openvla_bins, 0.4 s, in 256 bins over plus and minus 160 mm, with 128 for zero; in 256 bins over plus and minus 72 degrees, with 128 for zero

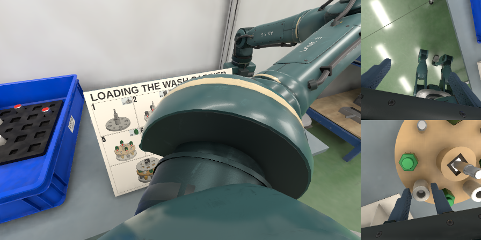R 221 -120 668, 0 74 68, 98 -13 14, 39. L -376 179 -99, 0 74 67, 31 -64 71, 110. Base. Head -72 42. Camera 473, 0 -74 -67

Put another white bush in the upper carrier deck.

109 100 108 128 126 127 89 128 128 128 128 128 128 255 128 128 128 128 128
